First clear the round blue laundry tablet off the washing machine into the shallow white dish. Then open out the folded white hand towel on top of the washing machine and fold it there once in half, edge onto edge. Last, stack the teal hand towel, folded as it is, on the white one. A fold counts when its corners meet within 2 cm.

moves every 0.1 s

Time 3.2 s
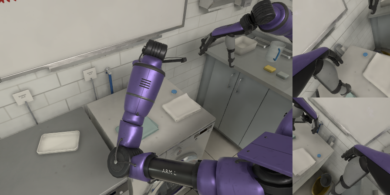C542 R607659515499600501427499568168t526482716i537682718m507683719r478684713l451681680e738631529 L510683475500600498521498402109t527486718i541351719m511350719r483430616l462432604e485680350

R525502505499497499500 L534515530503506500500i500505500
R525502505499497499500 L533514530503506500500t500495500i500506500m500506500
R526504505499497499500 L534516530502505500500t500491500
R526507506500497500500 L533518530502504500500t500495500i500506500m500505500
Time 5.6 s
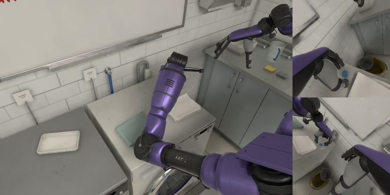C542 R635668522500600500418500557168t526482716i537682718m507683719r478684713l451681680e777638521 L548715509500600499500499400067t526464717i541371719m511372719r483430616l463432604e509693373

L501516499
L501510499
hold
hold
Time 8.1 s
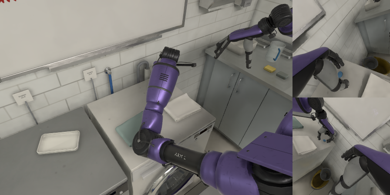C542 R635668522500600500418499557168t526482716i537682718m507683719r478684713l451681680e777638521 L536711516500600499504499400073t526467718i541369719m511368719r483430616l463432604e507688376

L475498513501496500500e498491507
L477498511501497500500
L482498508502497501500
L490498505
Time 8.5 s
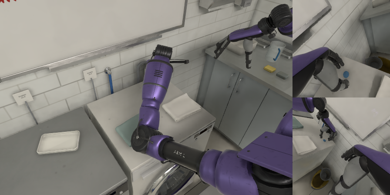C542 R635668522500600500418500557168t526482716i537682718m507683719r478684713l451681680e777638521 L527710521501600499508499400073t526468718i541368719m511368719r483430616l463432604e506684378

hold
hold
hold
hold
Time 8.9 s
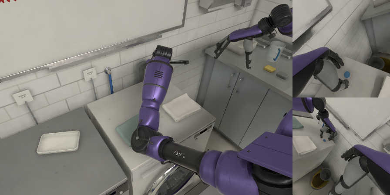C542 R635668522500600500418500557168t526482716i537682718m507683719r478684713l451681680e777638521 L526710521500600500508500400073t526468718i541368719m511368719r483430616l463432604e505685378

hold
L501498498
hold
hold
hold
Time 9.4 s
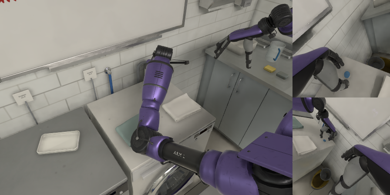C542 R635668522500600500418500557168t526482716i537682718m507683719r478684713l451681680e777638521 L526710521500600500508500400073t526468718i541368719m511368719r483430616l463432604e505685377

L503502499t500499500
L506506498t500496500i500501500m500501500r500500498l500500499
L507509498t500498500i500503500m500503500r500500499l501500500
L506510499t500497500i500501500m500501500l501500499
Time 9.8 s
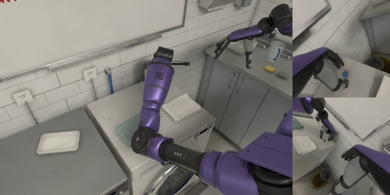C542 R635668522500600500418500557168t526482716i537682718m507683719r478684713l451681680e777638521 L528713520500600500508500400070t526465718i541369719m511369719r483430615l463432604e506686377

L503511499t501492499i500504500m500504500r500499496l501499497
L502511499t500496500i500504500m500504500r500500501l500500501
L501510499
L501508499t499500500i500501500m500500501r500500502l500501502
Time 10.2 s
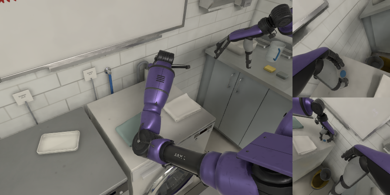C542 R635668522500600500418500557168t526482716i537682718m507683719r478684713l451681680e777638521 L529718520500600500508500400061t527461717i541374719m511374719r483430615l463432604e507689376

L501504498t500494499i500502500m500502500r500500497l501500497
Lt500499500i500501500m500501500r499500500l501500500
Lt501493499i500504500m500505499r500500497l501499497
Lt500504501i500500501m500501500r500500502l500500502
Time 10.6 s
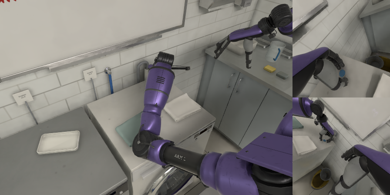C542 R635668522500600500418500557168t526482716i537682718m507683719r478684713l451681680e777638521 L529719520500600500508500400056t526457717i541375719m511375719r483430614l463432603e507690375

L500499500t500501500i500502500m500502500
L497498500t500500501r500500502l500500502
L495498500t500493499i500504499m500503499r500499496l501499497
L496498500t501488498i500505499m500505499r500500495l501499495
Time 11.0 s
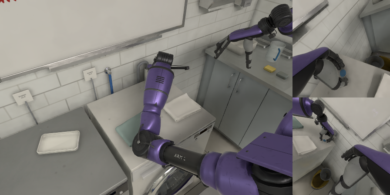C542 R635668522500600500418500557168t526482716i537682718m507683719r478684713l451681680e777638521 L527719520500600500508500400052t527456717i541378719m511378719r483429614l463431603e507689375

Lt500503500i500500501m500500501r500500501l500500501
Li500498501m500498501
Lt499505502i500501501m500501501
Lt500498500i500502499m500502499l501500500
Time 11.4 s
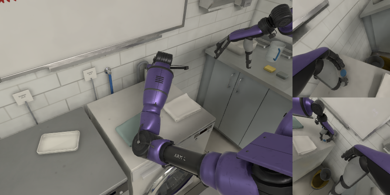C542 R635668522500600500418500557168t526482716i537682718m507683719r478684713l451681680e777638521 L527719521500600500508500400053t527458717i541378720m511378719r483429615l462431604e507689375

Lt500497500i500503500m500503500l501500500
Lt500499500i500501500
Lt500497500i500503500m500503500
Lt500498500i500501500m500501500
Lt500493499i500503499m500503499r500500497l500500497
Lt500499500i500501500m500501500r499500500l500501500
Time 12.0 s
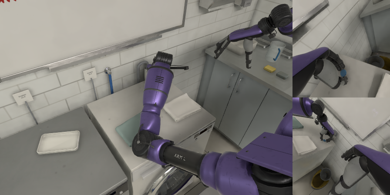C542 R635668522500600500418500557168t526482716i537682718m507683719r478684713l451681680e777638521 L527719521500600500508500400043t527452717i541383719m511383719r483429615l463431604e507689375

Lt500495499i500503499m500503499r500500498l500500498
Lt500501500i500499500m500500501r500500502l501500502
Lt500496499i500502500m500502500r500499497l501499498
Lt499499501i500502501m500503501r500500502l501500502
Lm500504500l500500501
Lt500502501i500499500m500501500
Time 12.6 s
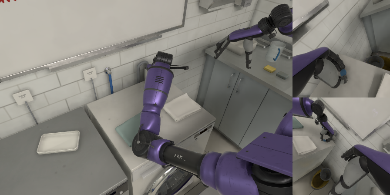C542 R635668522500600500418500557168t526482716i537682718m507683719r478684713l451681680e777638521 L527719521500600500508500400035t526448718i541386720m511387719r483429615l463432604e507689375

Lt500495499i500503499m500503499r500500497l500500498
Lt500495500i500505500m500505500r499500500l501500500
Lt500496500i500504500m500504500r500500501
Lt500501500i500499500m500499500
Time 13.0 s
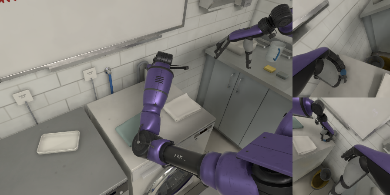C542 R635668522500600500418500557168t526482716i537682718m507683719r478684713l451681680e777638521 L527719521500600500508500400030t526446718i541389720m511390719r482430615l463432604e507689375

Lt500495498i500500499m500500499r500500499l500500499
Lt501490497i499503499m500503498r500500495l500500495
Lt501488497i499506499m500506498l501499495
Lr500500495l502499496
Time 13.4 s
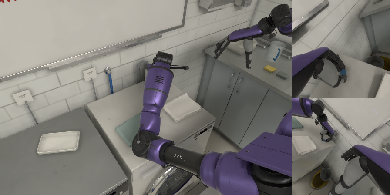C542 R635668522500600500418500557168t526482716i537682718m507683719r478684713l451681680e777638521 L527719521500600500508500400029t526444717i541388719m511390719r483430611l463431600e507689375

Lr500499495l501499496
Li499506498m500506498r500499495l501499496
Lt501489497r500499495l500499496
Lr499499495l500499496
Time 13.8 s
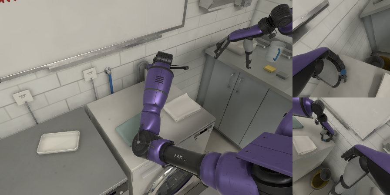C542 R635668522500600500418500557168t526482716i537682718m507683719r478684713l451681680e777638521 L527719521500600500508500400028t526444717i541389719m511391718r483429606l463430595e507689375

L501497499
L501494499r499499495l500499496
L501492499
L501490499r500498497l500499497
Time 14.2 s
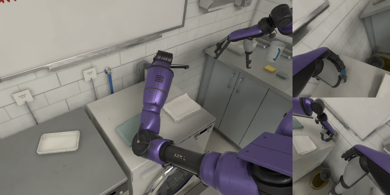C542 R635668522500600500418500557168t526482716i537682718m507683719r478684713l451681680e777638521 L527717521500600500508500400028t526444717i541389719m511391718r482428600l462428590e506689376

L501488498
L500485499r500497498l500499499
L500484499
L501485499
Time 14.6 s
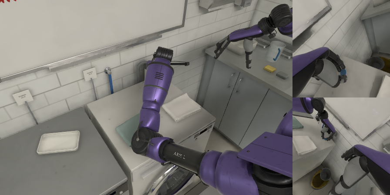C542 R635668522500600500418500557168t526482716i537682718m507683719r478684713l451681680e777638521 L527711520500600501508501400028t526444717i541389719m511391718r483425598l461427589e506686377

L501491499499500500500
hold
hold
hold
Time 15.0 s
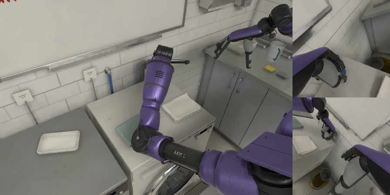C542 R635668522500600500418500557168t526482716i537682718m507683719r478684713l451681680e777638521 L527710520500600499508499400028t526444717i541389719m511391718r483425598l461427589e506685378

L498496497501499500500
L495494494
L491493490500498500500
L487492487499497500500
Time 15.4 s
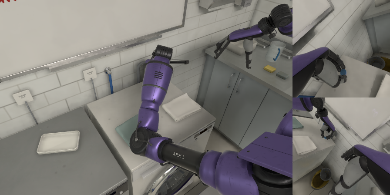C542 R635668522500600500418500557168t526482716i537682718m507683719r478684713l451681680e777638521 L524708518500600500511500401028t526444717i541389719m511391718r483425598l461427589e504685376

L483490485500496500500
L480489482500496500500
L476491478499495499500
L473493476498494499500e488495488
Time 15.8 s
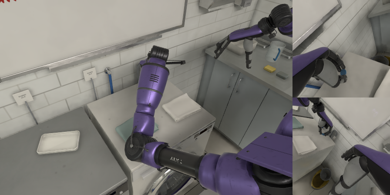C542 R635668522500600500418500557168t526482716i537682718m507683719r478684713l451681680e777638521 L515704509500600502518502402028t526444717i541389719m511391718r483425598l461427589e499686369

L470495474498493500500
L467495472498493500500
L466496471498492500500
L465497471498492500500
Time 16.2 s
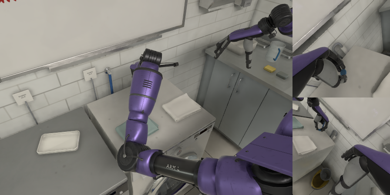C542 R635668522500600500418500557168t526482716i537682718m507683719r478684713l451681680e777638521 L500703497500600502530502405028t526444717i541389719m511391718r483425598l461427589e493686359

L465498471498492500500
L465497470498492500500
L465497470498492500500
L465497470498491500500
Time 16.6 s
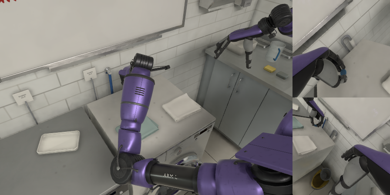C542 R635668522500600500418500557168t526482716i537682718m507683719r478684713l451681680e777638521 L485702485500600502542502409028t526444717i541389719m511391718r483425598l461427589e487687347

L464498470498491500500
L464499470498491500500
L463498470498491500500e491493484
L464498470498491500500
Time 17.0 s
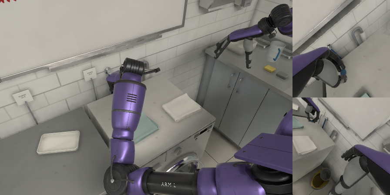C542 R635668522500600500418500557168t526482716i537682718m507683719r478684713l451681680e777638521 L470702472500600501554501416028t526444717i541389719m511391718r483425598l461427589e483686335

L464498470498491500500
L464499471498491500500
L464499471498491500500
L465498470499491501500
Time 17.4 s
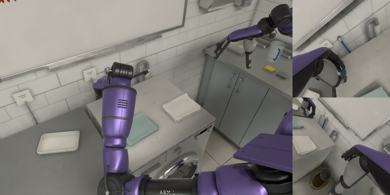C542 R635668522500600500418500557168t526482716i537682718m507683719r478684713l451681680e777638521 L456702460501600501564500423028t526444717i541389719m511391718r483425598l461427589e479685324

L465498470499490501500
L464498470499490501500
L465500471499490500500
L465500471499490500500
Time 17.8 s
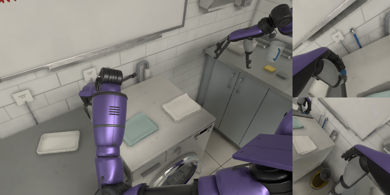C542 R635668522500600500418500557168t526482716i537682718m507683719r478684713l451681680e777638521 L439702446501600501576500435028t526444717i541389719m511391718r483425598l461427589e477684314

L464500470498489501500e495493492
L464499469499489501500
L464500469499489501500
L464500470499489501500
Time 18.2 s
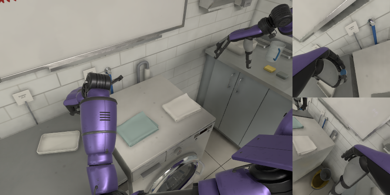C542 R635668522500600500418500557168t526482716i537682718m507683719r478684713l451681680e777638521 L424702434501600501584500446028t526444717i541389719m511391718r483425598l461427589e475681305

L464501471499489501500
L465501471499489501500
L465501471499490501500
L466502472499491501500
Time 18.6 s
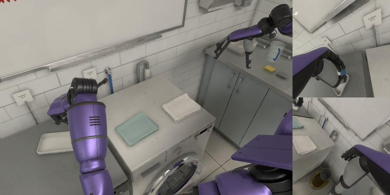C542 R635668522500600500418500557168t526482716i537682718m507683719r478684713l451681680e777638521 L407702420501600500592499462028t526444717i541389719m511391718r483425598l461427589e474679300

L469503474499492501500
L473503477500493501500e499496501
L477504480500495502500
L480505482499496502500i500504499m499506498
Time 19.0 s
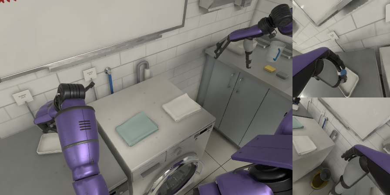C542 R635667522500600500418500557168t526482716i537682718m507683719r478684713l451681680e777638521 L395704411501600500595499470028t526444717i541389719m511391718r483425598l461427589e474677295

L485509486499497502500
L488511490500497502500
L492510492
L495507493500499501500
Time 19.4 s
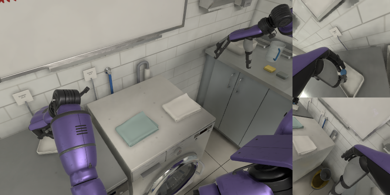C542 R635668522500600500418500557168t526482716i537682718m507683719r478684713l451681680e777638521 L390709406501600500596499473027t526444717i542389719m510391718r483425598l461427589e474677292

L498503496
hold
hold
hold
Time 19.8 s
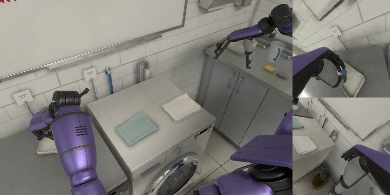C542 R635668522500600500418500557168t526482716i537682718m507683719r478684713l451681680e777638521 L389710406500600500597500474027t526444717i542389719m510391718r483425598l461427589e474678291

L500504499
L499510499
L499513499
L499513498
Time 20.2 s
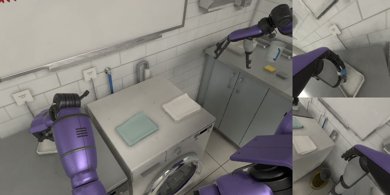C542 R635668522500600500418500557168t526482716i537682718m507683719r478684713l451681680e777638521 L389714406500600499596500474027t526444717i542389719m510391718r483425598l461427589e475679291

L500512498
L500510499
L500505499
hold
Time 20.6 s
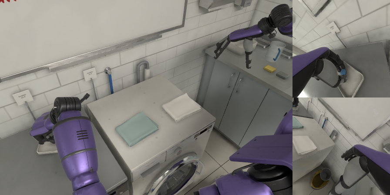C542 R635668522500600500418500557168t526482716i537682718m507683719r478684713l451681680e777638521 L388718406500600500596500474027t526444717i542389719m510391718r483425598l461427589e476680290

hold
Lt501492498i499504499m500504498
Lt500497500i500501500m500501500
Lt500501500i500499500m500499500
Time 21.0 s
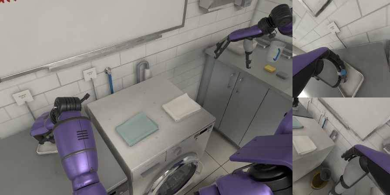C542 R635668522500600500418500557168t526482716i537682718m507683719r478684713l451681680e777638521 L388718406500600500597500474028t526444717i542389719m510391718r483425598l461427589e476680290

Lt500502500i500498500m500498500
Lt500502500i500497500m500497500
Lt500501500i500498500m500498500
Lt500504500i500497500m500496500r500501503l500501502
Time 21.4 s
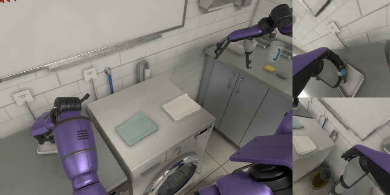C542 R635668522500600500418500557168t526482716i537682718m507683719r478684713l451681680e777638521 L388718406500600500597500474034t526447717i542386719m511388719r483425598l461427589e476680290

Lt500509500i500494500m500492500r500505506
Lt500509500r500503510l501503509
Lr500501507l501502505
Lr500501505l502502509
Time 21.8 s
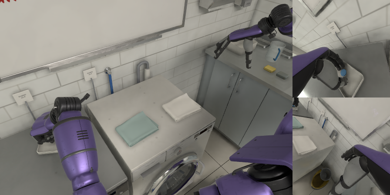C542 R635668522500600500418500557168t526482716i537682718m507683719r478684713l451681680e777638521 L388718406500600500596500474049t526456717i542380719m511380719r483429608l462430596e476680290

Lr500500504l501501507
Lt500504500i500497500m500497500l501501507
L501497498r500500504
L501494498r500500504
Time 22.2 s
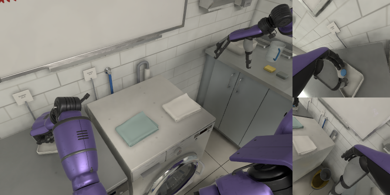C542 R635668522500600500418500557168t526482716i537682718m507683719r478684713l451681680e777638521 L388717406500600500596500474055t526459717i542378719m511377719r483429612l462431604e476680290

L500487499
L501481499r500500502
L503474499500501500500
L505471499
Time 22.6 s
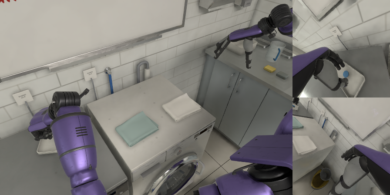C542 R635668522500600500418500557168t526482716i537682718m507683719r478684713l451681680e777638521 L389709406499600500596500473056t526460717i542377719m511377719r483430615l462431604e474678291

L504481498500501500500
L502493499
hold
hold
